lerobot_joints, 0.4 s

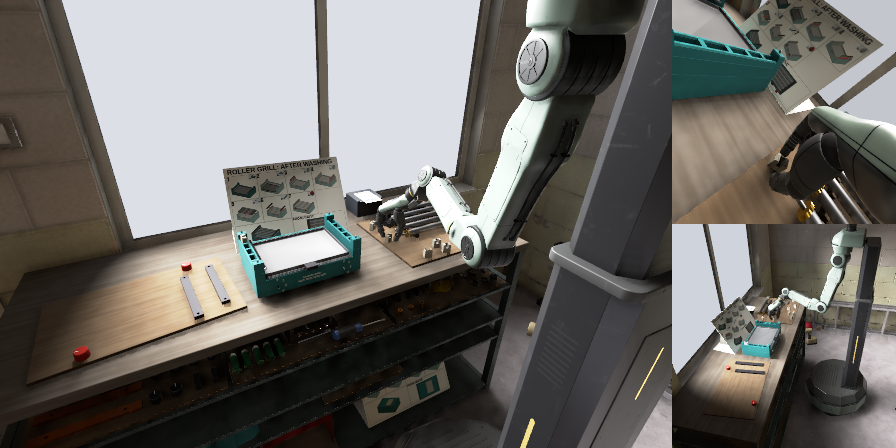R joints 13 9 96 25 -77 -43, 607 -23 37, 0 0 -100, 86 50 1, 18, tips 19 30 149, 20 81 150, 8 53 90, -13 49 79. Torso joints 656. Base. Camera -350 574 633, 83 -34 -44, -38 -92 -1
{"j1.pos": 13.5, "j2.pos": 9.2, "j3.pos": 95.6, "j4.pos": 25.5, "j5.pos": -77.3, "j6.pos": -43.2, "grip.pos": 15, "thumb_x.pos": 19.3, "thumb_y.pos": 30.3, "thumb_z.pos": 149.0, "index_x.pos": 20.0, "index_y.pos": 81.4, "index_z.pos": 150.4, "middle_x.pos": 8.2, "middle_y.pos": 52.5, "middle_z.pos": 89.5, "ring_x.pos": -13.4, "ring_y.pos": 48.8, "ring_z.pos": 79.4, "t1.pos": 656.5, "forward.pos": 0.0, "left.pos": 0.0, "turn_left.pos": 0.0}

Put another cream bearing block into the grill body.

{"j1.pos": 13.0, "j2.pos": 9.4, "j3.pos": 95.3, "j4.pos": 25.3, "j5.pos": -77.1, "j6.pos": -42.8, "grip.pos": 6, "thumb_x.pos": 19.4, "thumb_y.pos": 38.1, "thumb_z.pos": 149.0, "index_x.pos": 21.2, "index_y.pos": 72.6, "index_z.pos": 150.5, "middle_x.pos": 7.8, "middle_y.pos": 52.4, "middle_z.pos": 89.6, "ring_x.pos": -13.4, "ring_y.pos": 48.8, "ring_z.pos": 79.5, "t1.pos": 656.5, "forward.pos": 0.0, "left.pos": 0.0, "turn_left.pos": 0.0}
